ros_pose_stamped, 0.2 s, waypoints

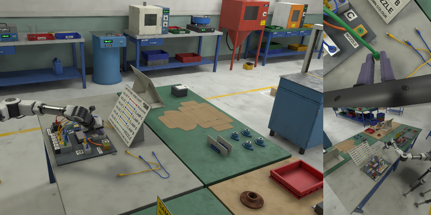R 904 172 199, 50 37 -78, 86 -36 37, 13. Base. Camera 691 -1183 1003, 35 83 -43, 93 -36 5
pose: {position: {x: 0.9037, y: 0.1722, z: 0.1988}, orientation: {x: 0.755, y: 0.567, z: 0.329, w: 0.000}}
gripper: {position: 0.0125}
base: {forward: 0.0000, left: 0.0000, turn_left: 0.000}

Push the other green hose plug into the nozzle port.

pose: {position: {x: 0.9131, y: 0.1953, z: 0.1842}, orientation: {x: 0.725, y: 0.586, z: 0.356, w: -0.068}}
gripper: {position: 0.0000}
base: {forward: 0.0001, left: 0.0000, turn_left: 0.000}
